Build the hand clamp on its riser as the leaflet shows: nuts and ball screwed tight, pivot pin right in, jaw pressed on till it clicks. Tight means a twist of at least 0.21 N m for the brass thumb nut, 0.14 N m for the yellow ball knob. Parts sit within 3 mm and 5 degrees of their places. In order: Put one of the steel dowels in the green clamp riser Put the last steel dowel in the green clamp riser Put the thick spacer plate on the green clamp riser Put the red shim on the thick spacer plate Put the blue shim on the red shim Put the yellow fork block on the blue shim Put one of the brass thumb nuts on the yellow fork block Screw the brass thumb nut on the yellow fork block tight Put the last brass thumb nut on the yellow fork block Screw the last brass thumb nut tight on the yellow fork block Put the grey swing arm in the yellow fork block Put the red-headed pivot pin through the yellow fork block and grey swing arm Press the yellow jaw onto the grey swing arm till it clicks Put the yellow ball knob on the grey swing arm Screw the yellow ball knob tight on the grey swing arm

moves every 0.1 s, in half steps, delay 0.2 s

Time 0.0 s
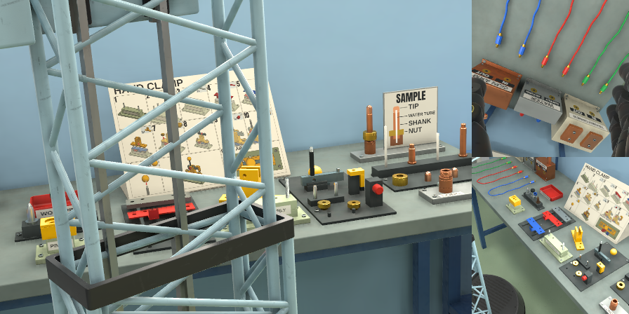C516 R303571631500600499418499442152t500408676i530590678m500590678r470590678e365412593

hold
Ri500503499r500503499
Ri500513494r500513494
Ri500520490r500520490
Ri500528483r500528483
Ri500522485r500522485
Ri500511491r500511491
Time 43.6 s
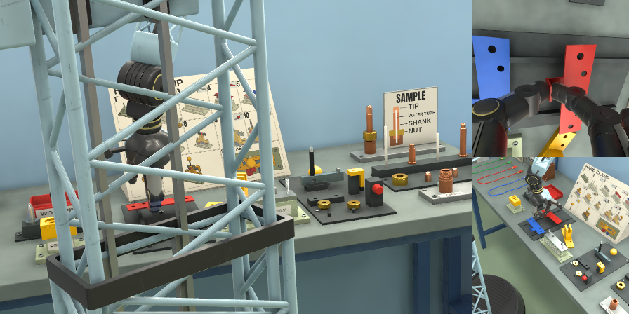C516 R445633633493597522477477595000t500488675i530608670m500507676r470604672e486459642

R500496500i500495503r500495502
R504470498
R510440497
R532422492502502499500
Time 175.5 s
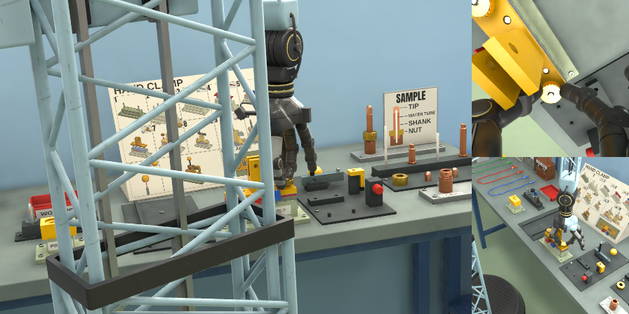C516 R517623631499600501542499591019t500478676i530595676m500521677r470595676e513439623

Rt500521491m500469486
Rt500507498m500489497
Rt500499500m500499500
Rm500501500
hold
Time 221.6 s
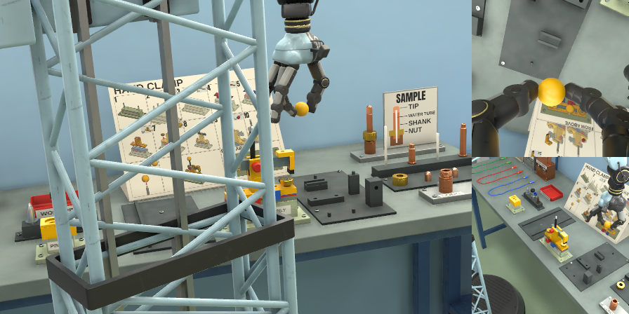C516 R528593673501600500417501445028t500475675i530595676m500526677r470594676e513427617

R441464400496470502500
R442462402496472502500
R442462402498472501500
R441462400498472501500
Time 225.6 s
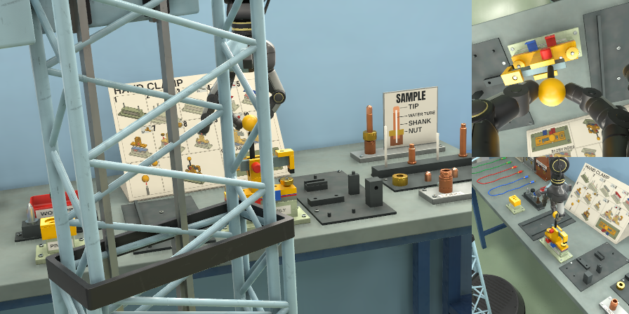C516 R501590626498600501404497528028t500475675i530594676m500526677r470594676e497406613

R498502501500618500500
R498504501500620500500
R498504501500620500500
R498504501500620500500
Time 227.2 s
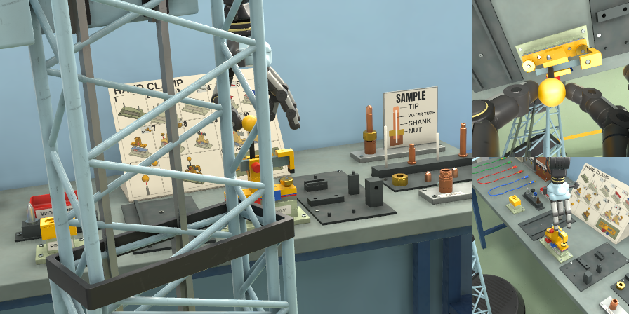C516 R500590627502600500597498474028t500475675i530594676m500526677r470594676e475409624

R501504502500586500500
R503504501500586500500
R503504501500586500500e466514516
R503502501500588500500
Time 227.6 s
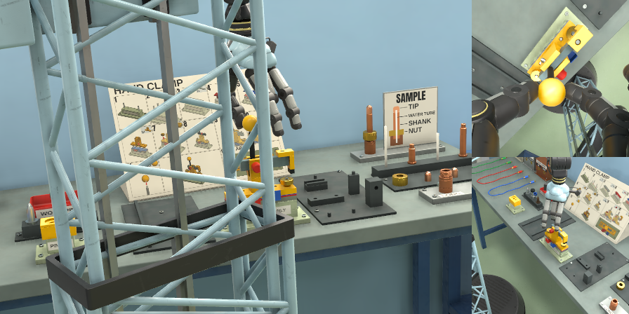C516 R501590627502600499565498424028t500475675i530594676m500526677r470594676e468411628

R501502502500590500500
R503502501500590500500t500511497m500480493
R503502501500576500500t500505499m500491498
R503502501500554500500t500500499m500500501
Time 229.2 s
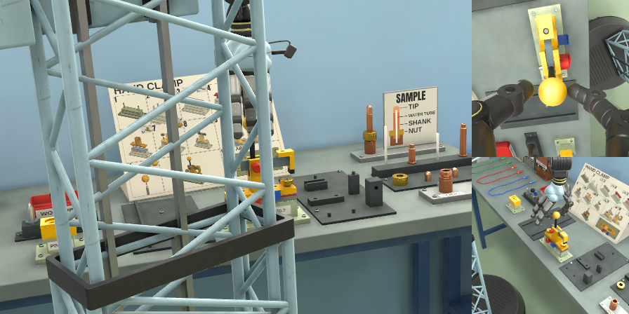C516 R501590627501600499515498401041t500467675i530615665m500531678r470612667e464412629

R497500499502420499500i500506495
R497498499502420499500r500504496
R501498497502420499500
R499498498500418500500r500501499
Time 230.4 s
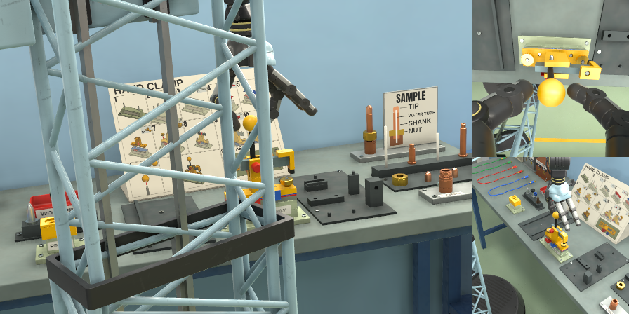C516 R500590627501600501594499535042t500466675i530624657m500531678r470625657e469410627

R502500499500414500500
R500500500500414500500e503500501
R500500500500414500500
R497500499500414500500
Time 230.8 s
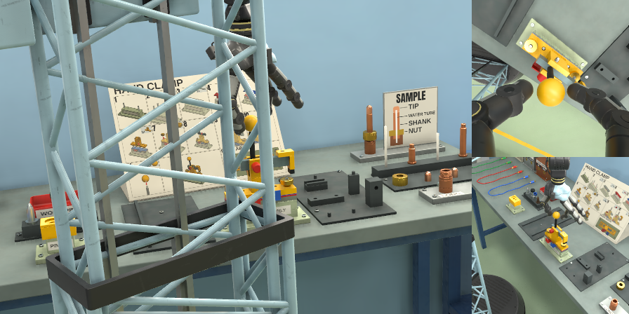C516 R501590627500600502557499582042t500466675i530624657m500531678r470625657e470410626

R500500500500414500500
R500500500500414500500
R500500500500414500500
R499500498500414500500
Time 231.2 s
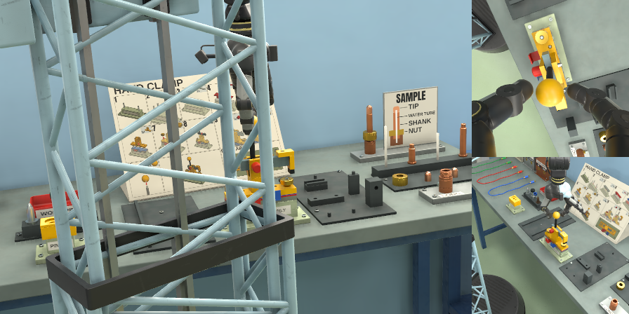C516 R500590627499600501492499600042t500466675i530624657m500531678r470625657e471409626

R502500499499414498500
R501500497499414498500
R498500501500414500500
R499500498500430500500t500503500m500497500
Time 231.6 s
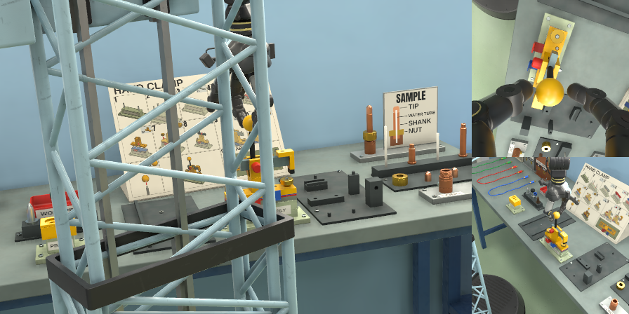C516 R500590627499600500436499577042t500466675i530624657m500531678r470625657e474409625

R502500499500452500500t500504500m500496500
R500500500500468500500
R498500501500472500500t500504500m500496500e516498491
R499500498500474500500t500504500m500496500e547494477
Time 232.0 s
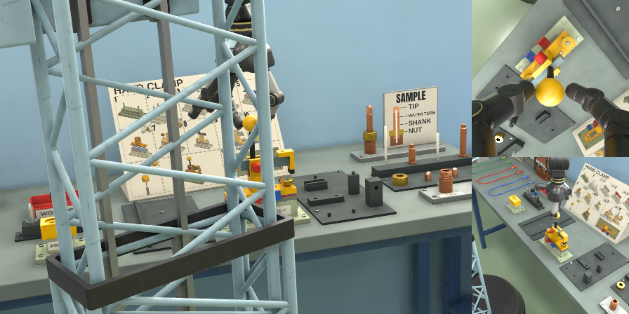C516 R500590627499600500415499553036t500469675i530624657m500528678r470625657e477408624

R502500499500474500500t500499500m500496500e565492469
R503498501500474500500t500499500m500500501
R501500502500472500500t500505499i500498502m500492498r500497503
R496500502500470500500t500512497i500493506m500484495r500493506
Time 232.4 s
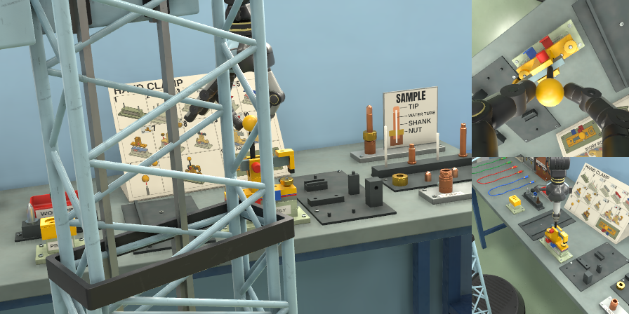C516 R501590627499600499407500536033t500470676i530624657m500526678r470625657e486407619

R500500500500468500500t500515496m500479492r500493506
R502498499501478502500i500492506r500492506
Rt500515495i500492506m500479492r500492506
Rt500513496i500492506m500481493r500492506
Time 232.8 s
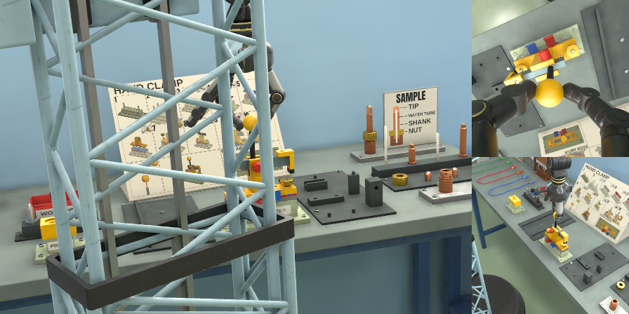C516 R501590627499600499401500517029t500472676i530617663m500524678r470617663e490407617

Rt500509498i500492505m500488496r500492505
Rt500507498i500492505m500491497r500492505
Ri500492505r500492505
Ri500492504r500492505
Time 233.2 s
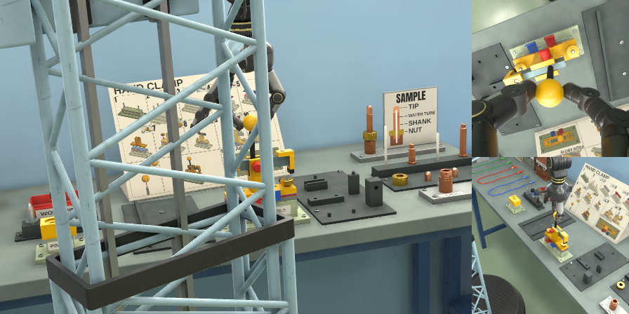C516 R501590627499600499401499517029t500472676i530607670m500524678r470607670e491407617

R497498499
hold
Ri500495502r500499500
R499498498
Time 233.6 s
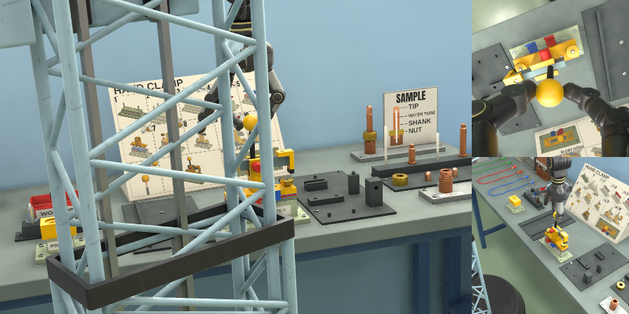C516 R500590627499600499401499517030t500472676i530599674m500525678r470600675e491407617

hold
Rr500497501
R500498500500520500500
R500498500500562500500
R497498499500596500500m500489497r500497501
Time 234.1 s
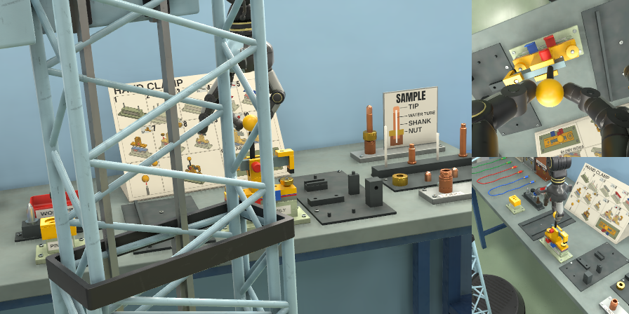C516 R500590627499600499402499517030t500472676i530595676m500525678r470598675e491407617

R497498499500606500500t500509498m500487496r500498501e453504523
R499500498500602500500t500511497m500485495
R498498501500596500500t500512496m500482494
R500498500500592500500t500513496m500480493e452506521
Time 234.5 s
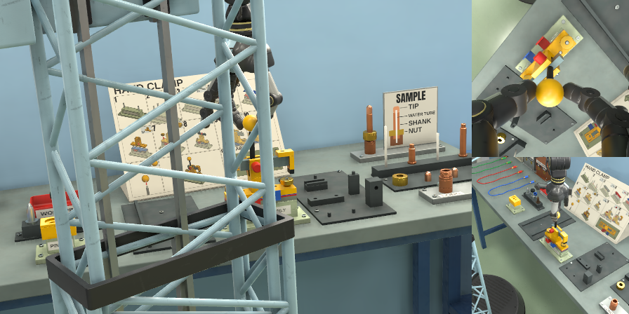C516 R500590627499600500431499573029t500472676i530595676m500524678r470595676e484407621

R500498500500590500500t500515495m500478492
R500498500500588500500
R500498500500588500500
R500498500500588500500
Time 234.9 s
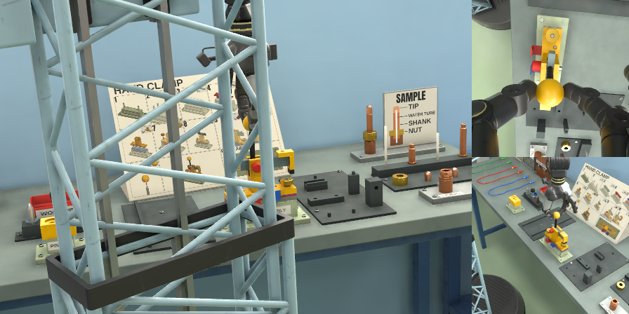C516 R500590627499600501497499600029t500473676i530595676m500524678r470595676e476409624

R499498498500590500500
R497498499500590500500
R499498498500590500500
R500498500502588499500
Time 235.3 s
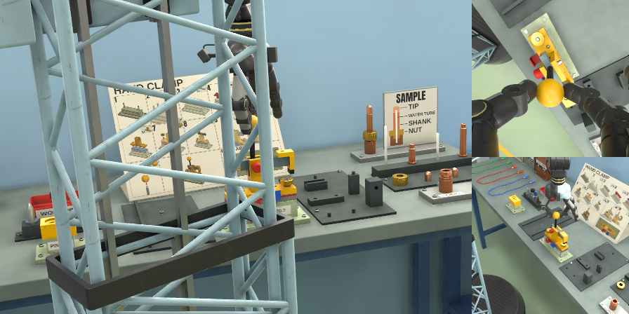C516 R500590627499600501557500582029t500473676i530595676m500524678r470595676e472410626

R500496500502588499500
R500496500500586500500
R500496500500586500500
R498498501500586500500e484502504
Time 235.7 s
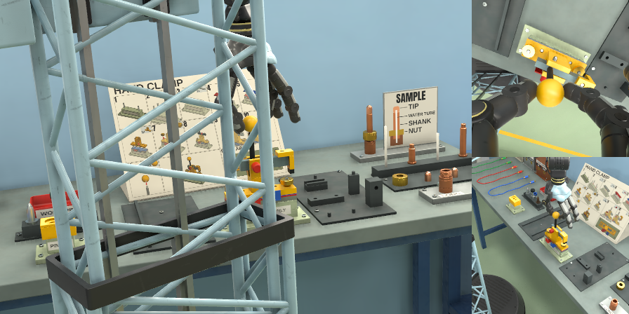C516 R501590627500600501594499534029t500473675i530595676m500525678r470595676e471410626

R497498499500586500500
R499498498500586500500
R500496500500586500500
R500496500500586500500
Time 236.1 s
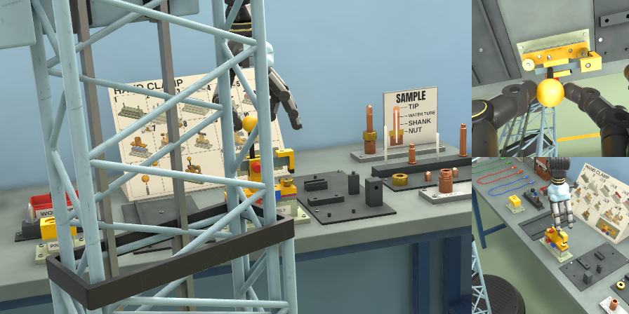C516 R500590627501600501598499482029t500473675i530595676m500525678r470595676e469411627

R500496500500586500500
R497496499500586500500
R497496499502586499500
R499498498500586500500
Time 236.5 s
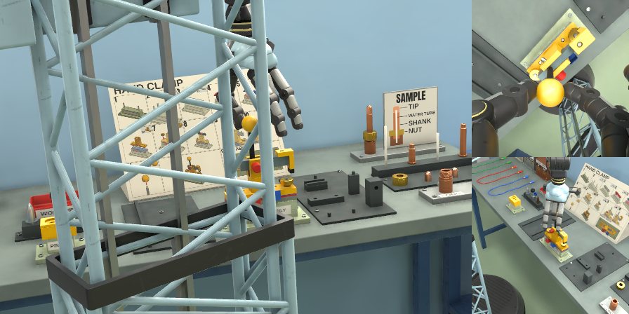C516 R501590627501600500565499424029t500473675i530595676m500525678r470595676e467411628

R500498500500584500500
R500498500500578500500t500509497m500485495
R498496501500562500500t500502499m500496499
R497496499500542500500t500499500m500501500
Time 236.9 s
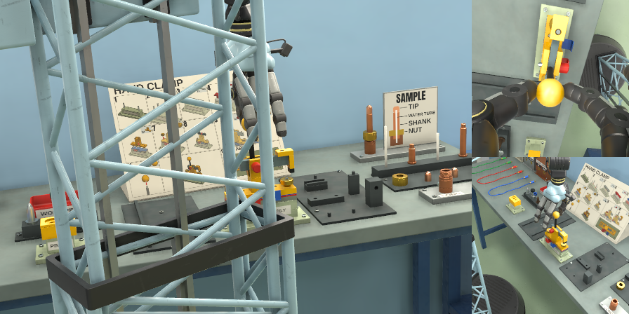C516 R501590627501600499512499401029t500473676i530595676m500525678r470595676e467411628

hold
R500498500500506500500t500499500
Rm500500499
Rt500496500m500503500
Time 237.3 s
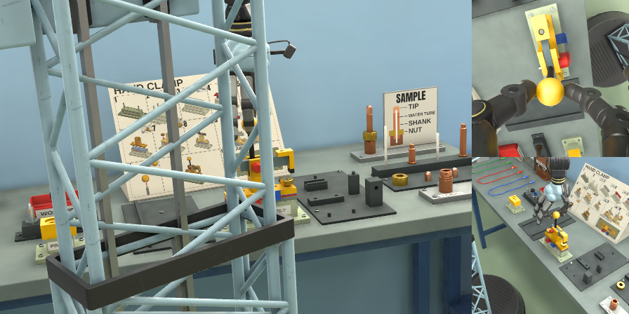C516 R500590627501600499493499400033t500471676i530595676m500527679r470595676e466411628

Rt500494500i500512494m500506500r500512494
R499500498500482500500t500495500i500520489m500505500r500517491
R499500498500450500500t500498500i500520488m500503500r500520487
R498500501500424500500i500516489r500515489
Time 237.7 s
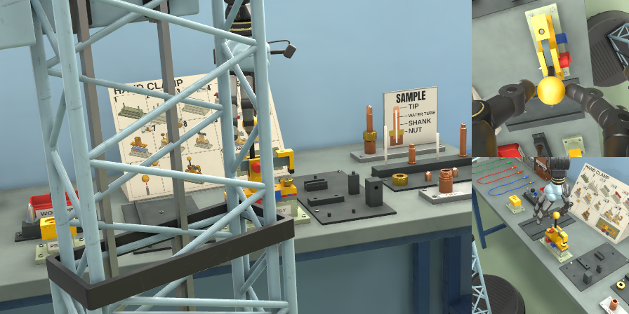C516 R500590627501600499493499400040t500467676i530601673m500531678r470601674e466411628

R498500501500414500500i500511491r500513490e502498499
R498500501500414500500i500507494
R497500499500414500500i500504496r500506496e502500499
R500500500500414500500
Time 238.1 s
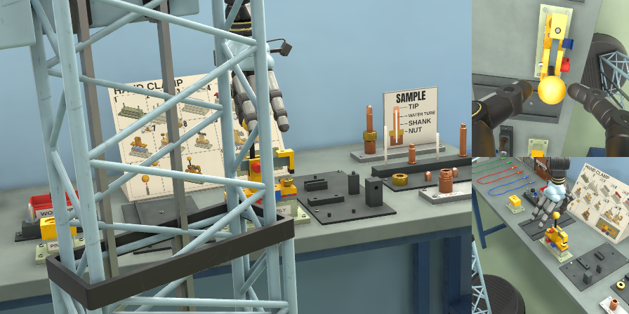C516 R500590627501600500550499414043t500466676i530622659m500532678r470622659e467411628

R500500500500414500500i500502499r500501499e502500499
R500500500500414500500
R497500499500414500500r500502498e503500501
R499500498500416500500
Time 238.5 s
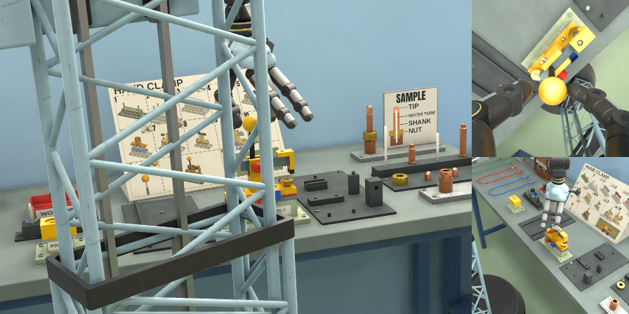C516 R500590627501600500591499458043t500466676i530625657m500532678r470623659e468410627

R500500500500416500500
R500500500500414500500
R500500500500414500500e504500498
R499500498500414500500
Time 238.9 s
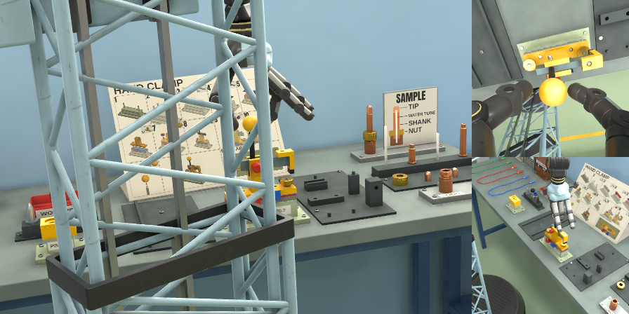C516 R500590627501600501600499509043t500466676i530625657m500532678r470623659e469410627

R499500498500414500500
R500500500500414500500
R502500499500416500500
R500500500500416500500
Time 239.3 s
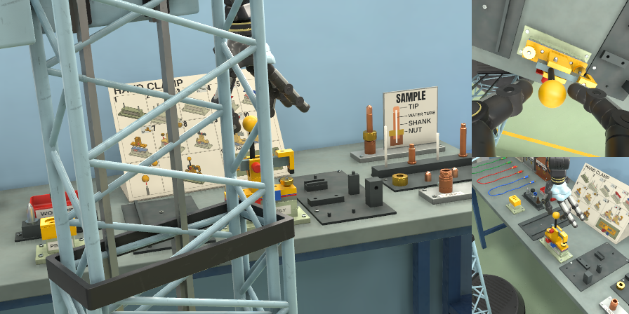C516 R500590627500600501571499570043t500466676i530625657m500532678r470623659e470410627

R499500498500414500500
R499500498500412500500
R499500498500412500500
R500500500500412500500e509498495
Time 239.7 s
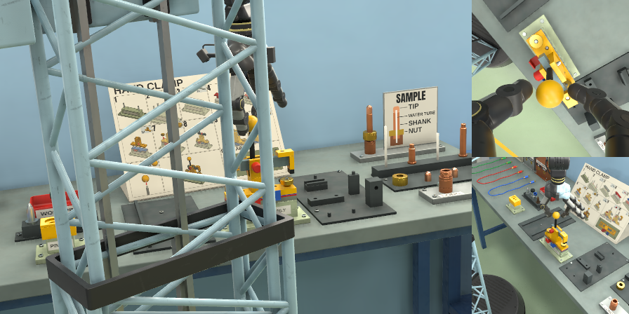C516 R500590627499600501526499597043t500466676i530625657m500532678r470623659e471410626

R500500500500414500500
R502498499500414500500e512496493
R499498498500414500500
R499500498499412498500m500499500r500502498e513496495
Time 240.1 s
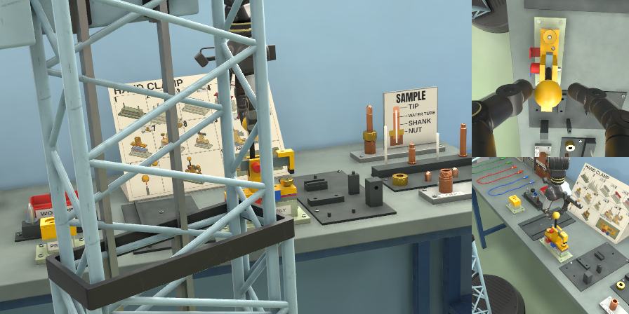C516 R500590627499600501458499591043t500466676i530625657m500532678r470623659e472409625

R498500501499430498500t500504500m500495500
R500500500500456500500t500505500m500494500
R500500500500474500500t500505500m500494500
R500500500500478500500t500505500m500494500e509500495
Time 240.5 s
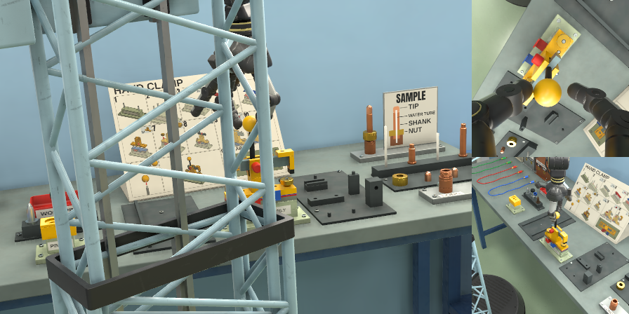C516 R500590627499600500422499562039t500467676i530625657m500530678r470622659e474409625

R500500500500478500500t500505500m500494500
R499502498498478501500t500501500m500497499e532496487
R499500498498478501500t500506498i500497503m500489496r500501499e564490472
R503500501500478500500t500511496i500493506m500481493r500497503
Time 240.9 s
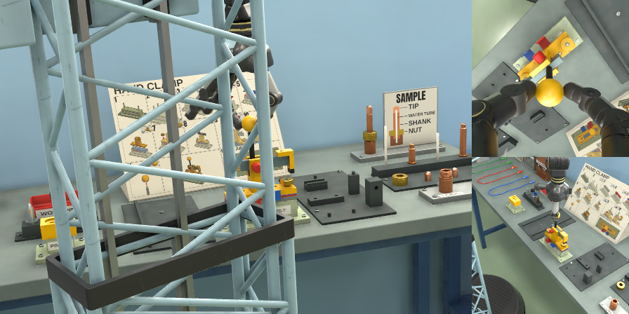C516 R500590627499600500413499549031t500471676i530625657m500525679r470622659e477408623

R503500501503478501500t500515495i500493506m500478492r500493506
R498500501501478502500i500492506r500491507
R498500501500478500500t500515495i500492506r500491506
R496500502500472500500i500492506r500493505
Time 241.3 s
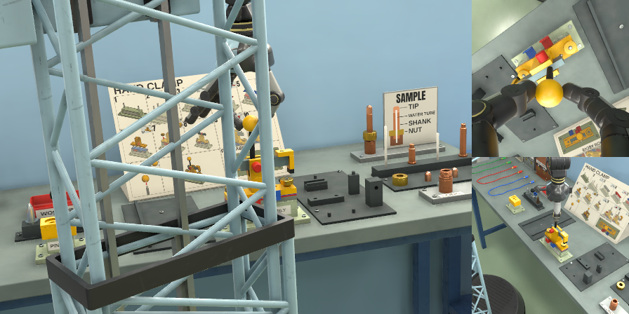C516 R500590627499600499406499533029t500472676i530617663m500523678r470616665e488407618

R500500500500472500500i500492505r500494504
Ri500492505r500492505
Ri500493504r500495503
Ri500492504r500497502
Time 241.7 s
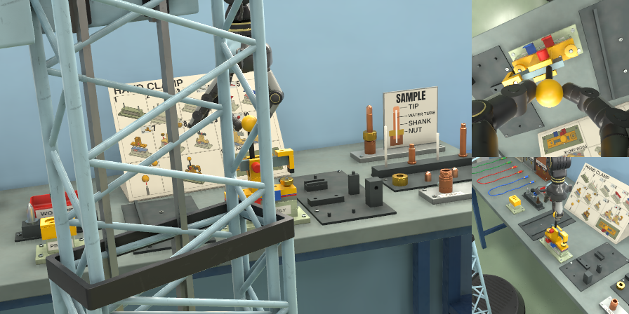C516 R500590627499600499401499517028t500472675i530608670m500523678r470608670e490407618

Rr500497501
Ri500494503m500478492r500498501
Ri500494503r500498501
R498500501500516500500r500497501
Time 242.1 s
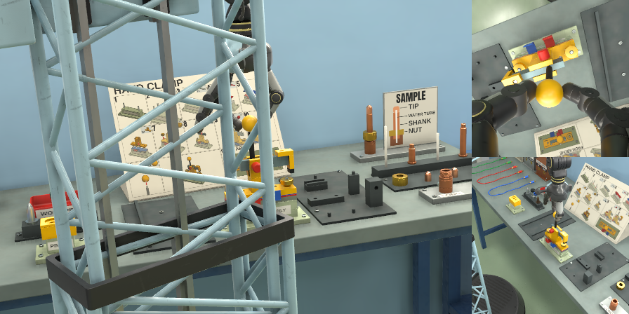C516 R500590627499600499401499517028t500472675i530599674m500523678r470602673e490407618

R500500500500558500500
R500500500500594500500
R498500501500606500500r500496502e469502514
R498500501500602500500e460504519
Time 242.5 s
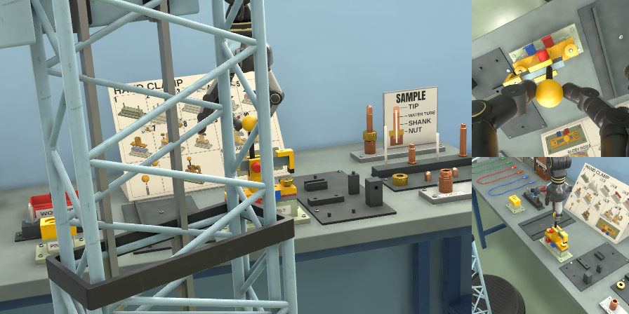C516 R500590627499600499413500550028t500472675i530595676m500523678r470599675e487407619

R500500500500596500500e457506521
R500500500502592499500e460506519
R500500500502590499500
R500500500500588500500e474504512
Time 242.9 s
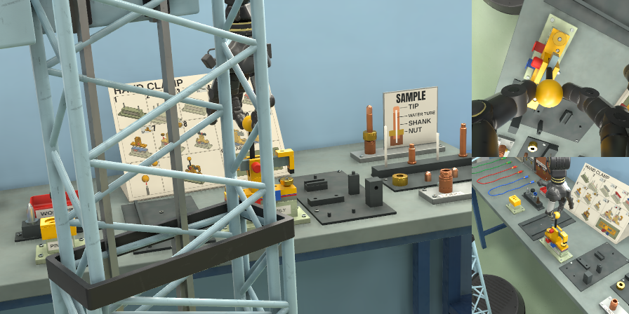C516 R500590627499600500458499591028t500472675i530595676m500523678r470595676e479408623

R500500500501588502500
R500500500500588500500e478504510
R499498498500588500500
R498498501500586500500
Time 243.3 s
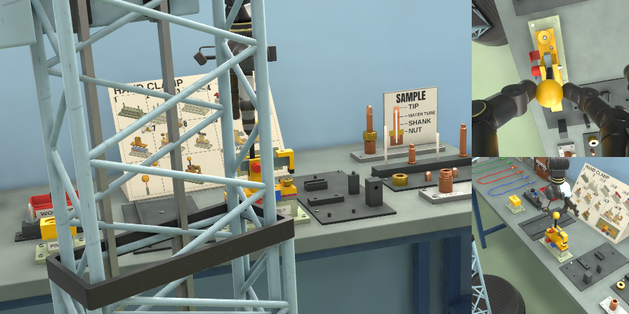C516 R500590627499600501519499598028t500472675i530595676m500523678r470595676e475409624

R500498500500586500500
R499498498500586500500
R499498498500586500500
R497498499500586500500
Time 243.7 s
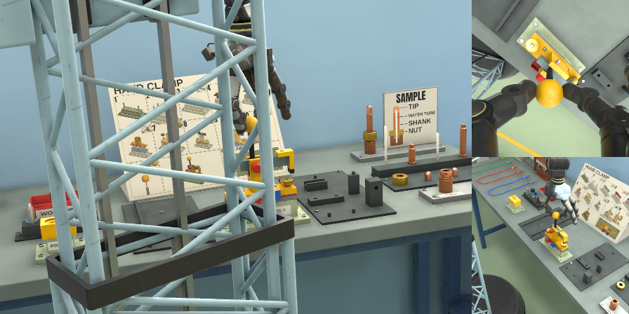C516 R500590627500600501572499570028t500472675i530595676m500524678r470595676e472409626

R499498498500586500500
R499498498500586500500
R499498498501586502500
R497498499501584502500
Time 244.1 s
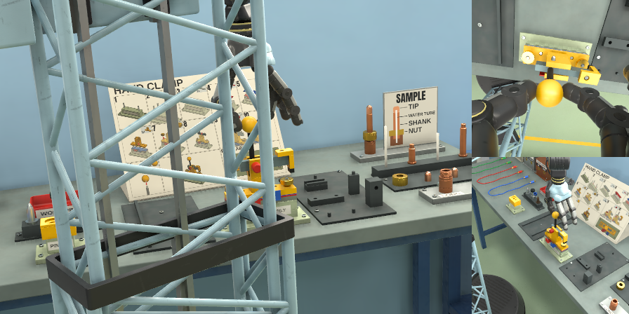C516 R500590627501600501599499516028t500472675i530595676m500524678r470595676e470410627

R497498499500584500500
R498498501500586500500
R498496501500586500500
R498496501500586500500
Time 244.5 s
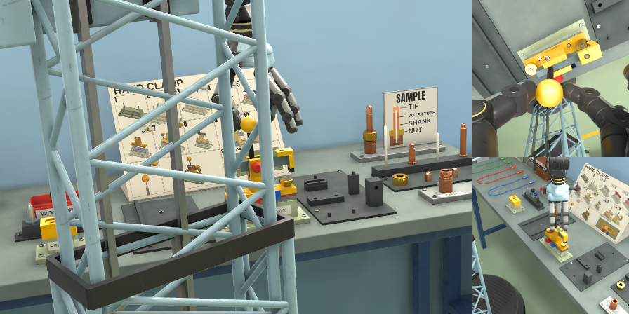C516 R500590627501600501591499458028t500472675i530595676m500524678r470595676e469410627

R498498501500586500500
R498498501500586500500
R498498501503588501500
R498498501503584501500t500511497m500483494
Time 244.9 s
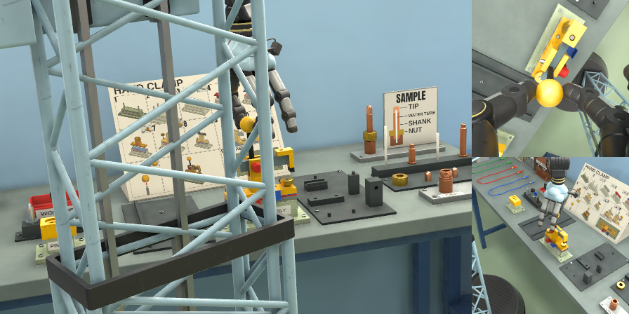C516 R500590627502600499550499413028t500472675i530595676m500524678r470595676e468411628

R500498500500568500500t500504499m500494498
R500498500500546500500t500499500m500501500
R498498501500524500500
Rt500499500
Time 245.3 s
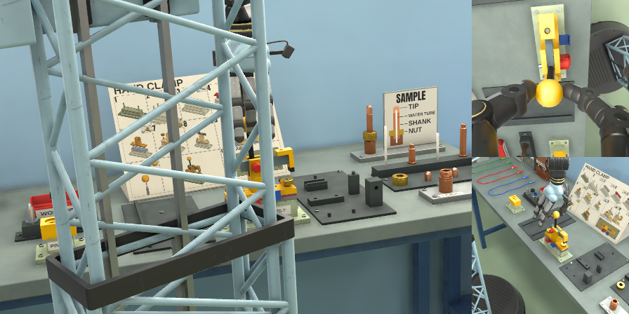C516 R500590627501600499499499400030t500472676i530595676m500524678r470595676e468411628

Rt500499500m500500499
Rt500497500m500502500
Rt500494500i500510495m500507500r500510495
R500500500500490500500i500517491r500517491
